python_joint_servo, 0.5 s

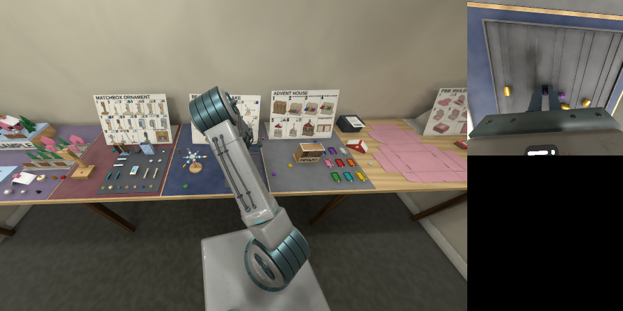R joints -27 45 -39 112 46 39 50, 529 -24 20, 0 0 -100, -100 1 0, 12. Torso joints 505. Base. Camera 0 134 712, 65 -14 -75, -21 -98 0
arm.servo_j([-0.475, 0.793, -0.681, 1.960, 0.798, 0.683, 0.867])
arm.gripper.move(0.012)
torso.move(0.505)
base.move(0.000, 0.000, 0.000)

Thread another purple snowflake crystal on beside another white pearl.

arm.servo_j([-0.515, 0.774, -0.729, 1.952, 0.782, 0.727, 0.876])
arm.gripper.move(0.009)
torso.move(0.506)
